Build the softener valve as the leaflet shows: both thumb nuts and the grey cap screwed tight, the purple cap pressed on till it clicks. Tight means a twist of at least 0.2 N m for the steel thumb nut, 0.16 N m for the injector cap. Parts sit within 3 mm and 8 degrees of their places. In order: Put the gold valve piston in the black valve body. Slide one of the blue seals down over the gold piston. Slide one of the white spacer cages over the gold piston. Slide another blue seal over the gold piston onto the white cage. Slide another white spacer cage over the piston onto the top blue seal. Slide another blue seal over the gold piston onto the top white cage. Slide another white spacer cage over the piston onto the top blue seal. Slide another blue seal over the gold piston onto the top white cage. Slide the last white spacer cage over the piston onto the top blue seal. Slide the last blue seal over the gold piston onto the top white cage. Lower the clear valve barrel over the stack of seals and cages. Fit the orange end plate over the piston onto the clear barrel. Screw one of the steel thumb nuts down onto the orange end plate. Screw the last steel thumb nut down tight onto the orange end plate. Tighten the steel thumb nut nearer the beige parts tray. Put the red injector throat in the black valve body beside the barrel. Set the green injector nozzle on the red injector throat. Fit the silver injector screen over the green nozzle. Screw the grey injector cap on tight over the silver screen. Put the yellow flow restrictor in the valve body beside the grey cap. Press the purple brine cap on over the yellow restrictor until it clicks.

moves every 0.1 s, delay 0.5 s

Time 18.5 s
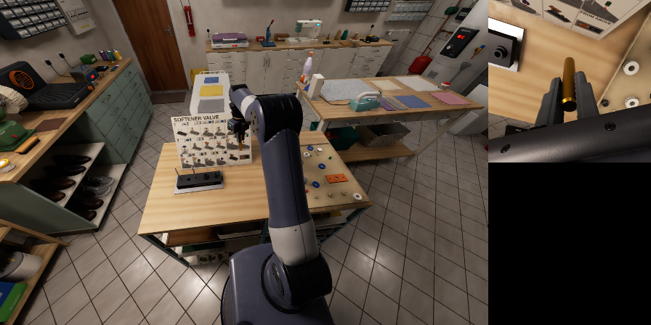C549 R486636403500600500570500572015e510553325 E492549

R447492477500493501500
R449495478500494501500
R457500481500495500500
R466506484500496500500
R477510489
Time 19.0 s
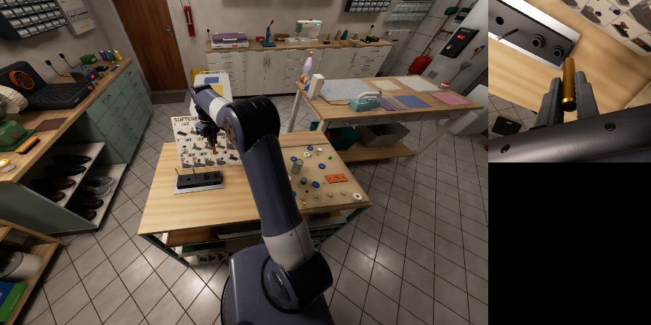C549 R455630390501600500556499583015e497554319 E492549

R488511494500499501500
R496509497
hold
hold
hold
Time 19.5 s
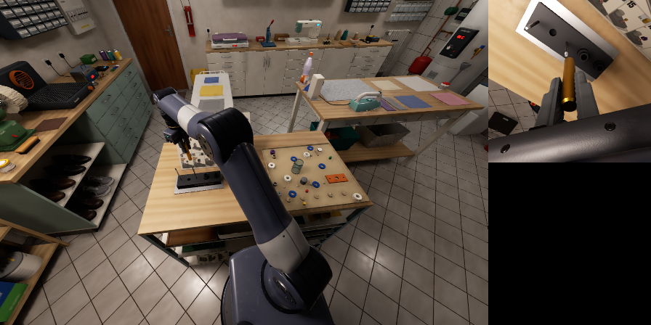C549 R431631380501600500547499588015e486559317 E492549

hold
hold
R502499499
hold
R502498499
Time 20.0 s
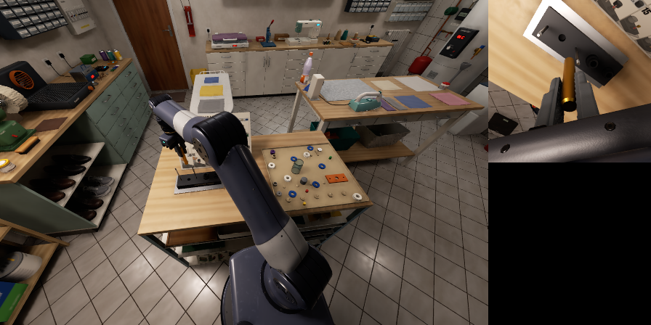C549 R429634379500600500547500588015e485560317 E492549

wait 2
R498508499
R495518499
R492530498
R491537498
R493536498500500501500
R496531498
R498523498
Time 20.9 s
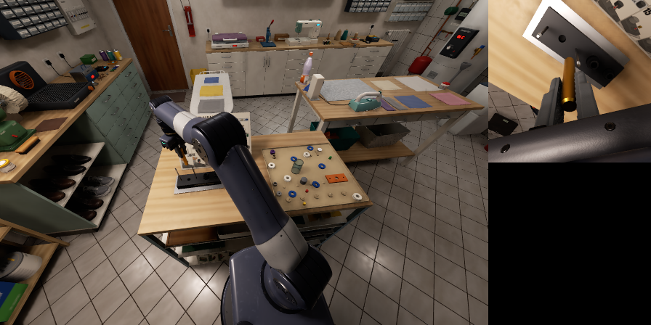C549 R428638379500600500547500588015e484562318 E492549

R500515499
R501506499
hold
hold
hold
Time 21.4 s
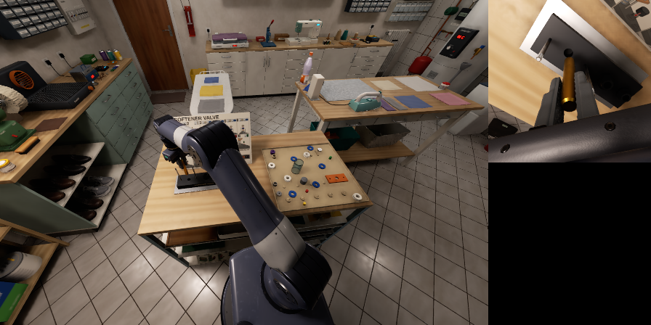C549 R424657378500600500547500588015e479569321 E492549

R501499499
R501501499
R502503499
R502504498
R502504498
R501504499
R501504500
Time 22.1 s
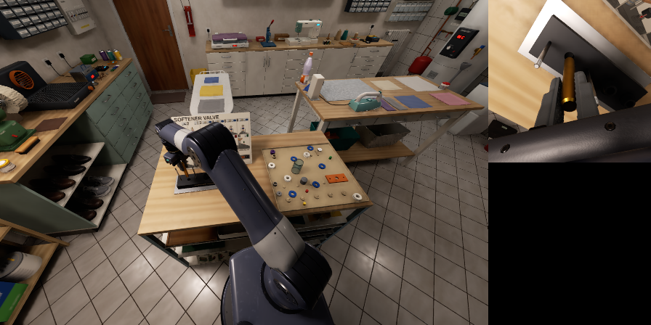C549 R424659378500600500547500588015e479570321 E492549

R501504499
R501503499
R501503499
R501503499
R501504499
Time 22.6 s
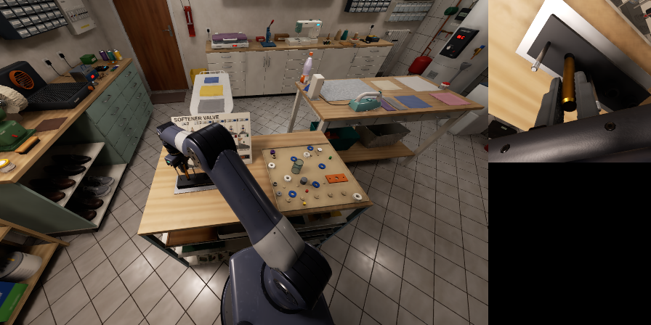C549 R424662378500600500547500588015e478570322 E492549

R501504499
R501503499
R501503499
R501503499
R501503499
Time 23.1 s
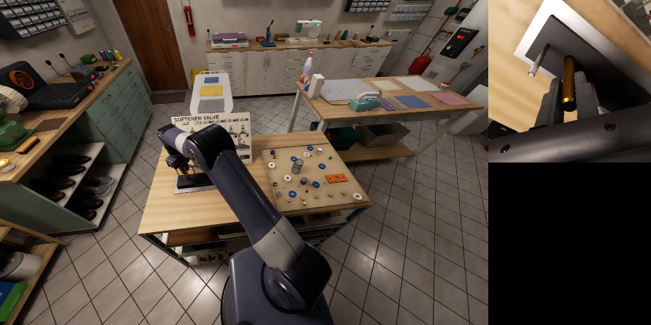C549 R424665378500600500547500588015e478572322 E492549

R501503499
R501504499
R501504499
R502503499
R502501499
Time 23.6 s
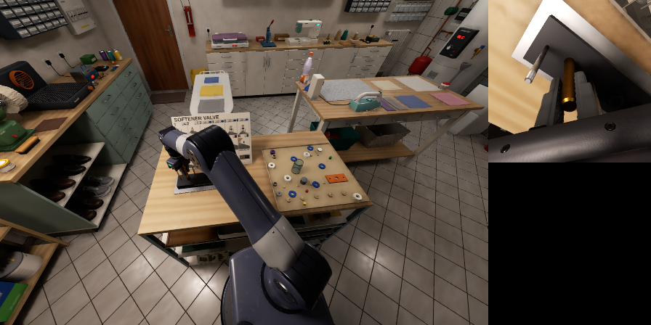C549 R424667378500600500547500588015e477573323 E492549

hold
hold
R501499499500500500535
hold
hold
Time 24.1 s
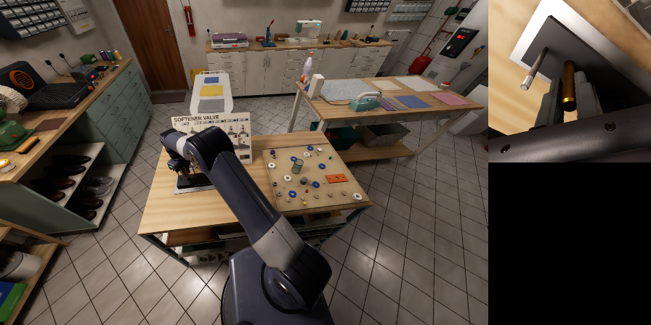C549 R424670378500600500547500588015e477573323 E492549

hold
hold
hold
hold
hold
R501494500
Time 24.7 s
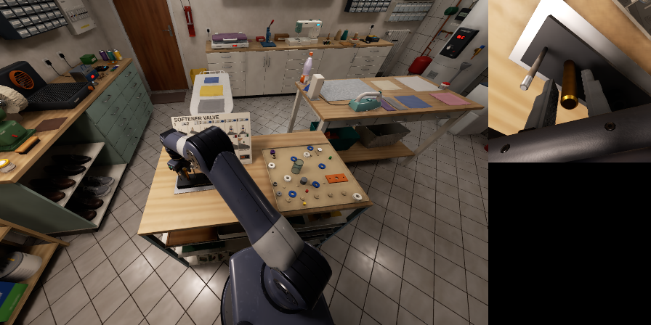C549 R424670378500600500547500588039e477574323 E492549

R501484500
R502472499
R503463499
R511462498
R525468496500502500500
R541479494500504500500
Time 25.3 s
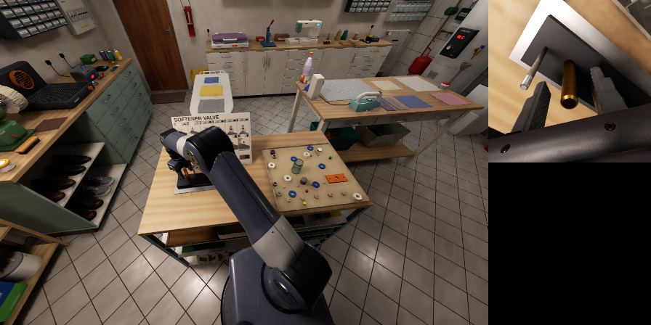C549 R424668378500600500547500588050e478572323 E492549

R554490493500507500500
R561499492500510500500
R563504491500511500500
R563507491500512500500
R564508491500514499500
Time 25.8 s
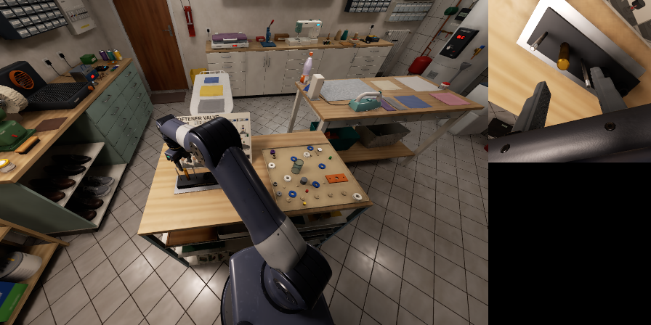C549 R432651377499600500549500587050e487559318 E492549

R564508491500515499500
R563509491500515500500
R563509492500515500500
R563509492499515499500
R563509491499516499500
